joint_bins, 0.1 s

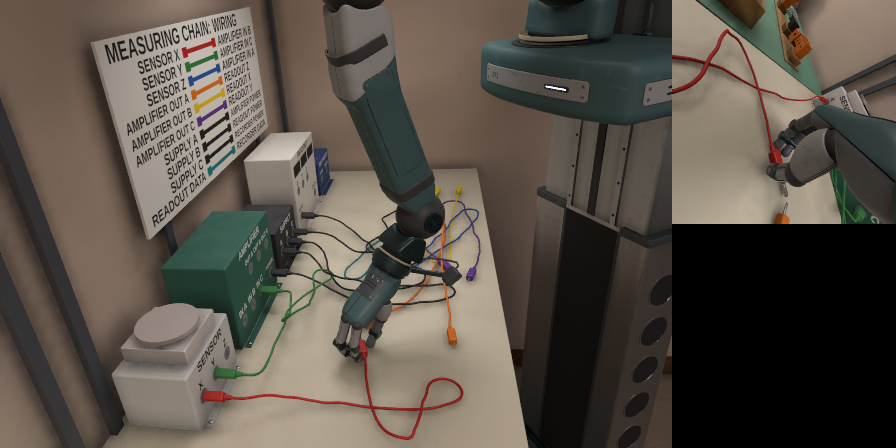R joints -4 81 119 -59 -19, 430 28 17, 7 -19 -98, 95 33 0, 20, tips 15 29 125, 24 65 126, 6 64 126. Torso joints 848. Base. Camera 659 647 567, -28 -85 -44, -93 35 -9

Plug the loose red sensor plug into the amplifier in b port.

128 128 128 128 128 19 128 130 127 128 128 128 128 128 128 128 128 128 128
